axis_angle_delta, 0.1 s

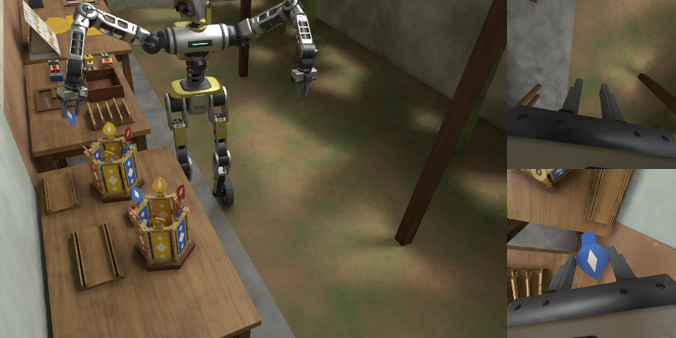R 298 -619 304, 4 -28 -96, 56 -79 26, 53. L 452 393 340, 1 0 -100, -7 100 0, 30. Base. Camera 1920 -434 1233, -72 30 -63, 34 94 5

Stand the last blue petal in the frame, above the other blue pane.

right position: 1.3 0.7 0.7; rotation: -0.33 0.72 0.61 6.6; gripper: 4.8
left position: 0.0 0.0 0.0
